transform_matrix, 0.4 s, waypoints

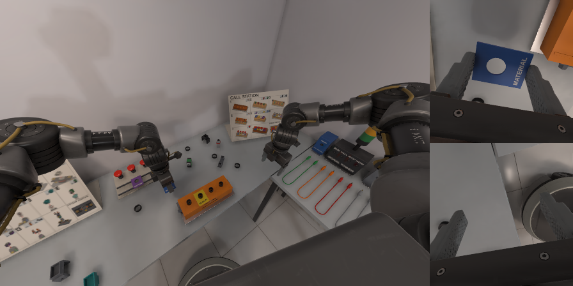R 451 -409 871, 0 0 -100, -97 -25 0, 89. L 510 81 856, 1 0 -100, -96 -27 -1, 63. Base. Camera 128 -24 1456, 67 -20 -71, -29 -96 0
right matrix: 0.255 -0.967 -0.004 0.451 -0.967 -0.255 -0.001 -0.409 0.000 0.005 -1.000 0.871; gripper: 0.089
left matrix: 0.273 -0.962 0.010 0.510 -0.962 -0.273 -0.004 0.081 0.007 -0.008 -1.000 0.856; gripper: 0.063
base: 0.000 0.000 0.000

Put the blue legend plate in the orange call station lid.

right matrix: 0.251 -0.968 0.000 0.451 -0.968 -0.251 0.004 -0.409 -0.003 -0.001 -1.000 0.871
left matrix: 0.299 -0.954 0.004 0.436 -0.954 -0.299 -0.010 0.022 0.011 -0.001 -1.000 0.859; gripper: 0.054
